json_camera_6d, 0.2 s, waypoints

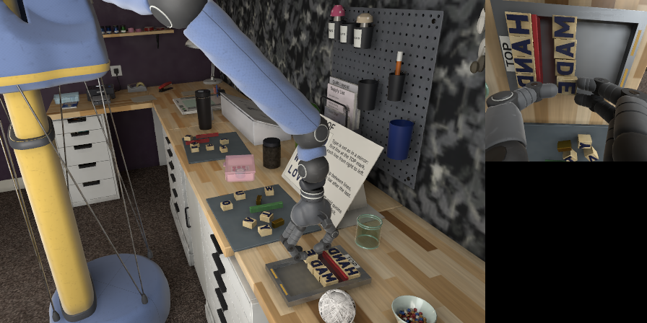R 187 256 1059, 4 91 41, -95 16 -28, 28, tips 0 -25 159, 15 25 160, -15 25 160. Base. Camera 1460, -4 -91 -41
{"arm": {"position": [0.187, 0.256, 1.059], "rotation": [0.317, 0.377, -0.870, -0.948, 0.160, -0.276], "gripper": 0.028, "thumb": [0.000, -0.025, 0.159], "index": [0.015, 0.025, 0.160], "middle": [-0.015, 0.025, 0.160]}, "base": [0.000, 0.000, 0.000]}

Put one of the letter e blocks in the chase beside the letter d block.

{"arm": {"position": [0.189, 0.262, 1.058], "rotation": [0.317, 0.376, -0.870, -0.948, 0.161, -0.276], "gripper": 0.014, "thumb": [0.000, -0.016, 0.155], "index": [0.015, 0.019, 0.158], "middle": [-0.015, 0.017, 0.156]}, "base": [0.000, 0.000, 0.000]}
